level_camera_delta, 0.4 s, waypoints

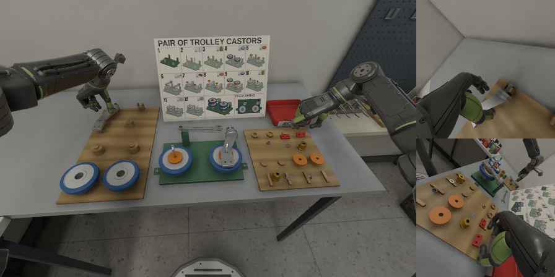R 341 451 449, -2 100 6, -100 -2 -10, 24, tips 16 20 106, 16 74 107, 6 43 75, -10 40 66, -22 39 60. L -402 431 537, 0 100 -1, 96 0 -30, 44, tips 15 -18 124, 24 -77 126, 6 -77 125, -10 -40 66, -21 -39 60. Base. Head 0 48. Camera 488, 0 75 67, 100 0 0

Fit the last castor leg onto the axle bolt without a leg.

R500500500500500500501t501499500i500500501m500500500r500499499l500500500 L501524499501499500501t500500500i500499500m500500500r500500500l500500500 B500500500 E501499
